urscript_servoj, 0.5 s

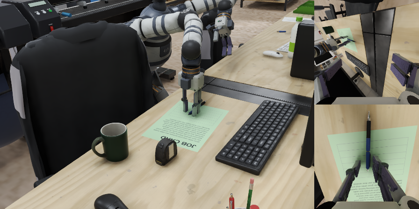R joints 127 -17 -73 85 73 -80 27, 458 -385 21, 0 0 -100, 100 -2 0, 33. L joints 136 43 77 122 -82 -37 82, 403 -16 142, 28 -69 -67, 12 71 -69, 120. Torso joints 390. Camera 982 -1301 594, -53 71 -46, 81 58 -4
servoj([2.2093, -0.3024, -1.2689, 1.4791, 1.2784, -1.3901, 0.4785]) # right
rq_move(185) # right
servoj([2.3720, 0.7451, 1.3441, 2.1358, -1.4388, -0.6446, 1.4378]) # left
rq_move(0) # left
set_torso([0.390])

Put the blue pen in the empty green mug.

servoj([2.2094, -0.2994, -1.2680, 1.4766, 1.2779, -1.3919, 0.4788]) # right
rq_move(255) # right
servoj([2.3709, 0.7446, 1.3442, 2.1348, -1.4374, -0.6446, 1.4368]) # left
